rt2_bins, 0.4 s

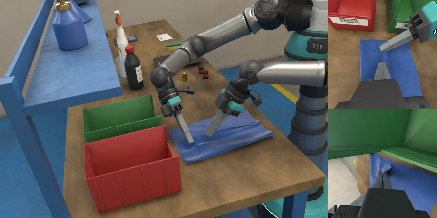R 488 -286 25, 37 61 -70, -48 -53 -70, 2. L 452 -231 47, 26 -47 -84, -67 -72 19, 0. Camera 1175 119 622, -70 -50 -51, -52 85 -12

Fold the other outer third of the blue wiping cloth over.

0 128 128 129 128 128 128 255 125 129 129 133 128 127 254
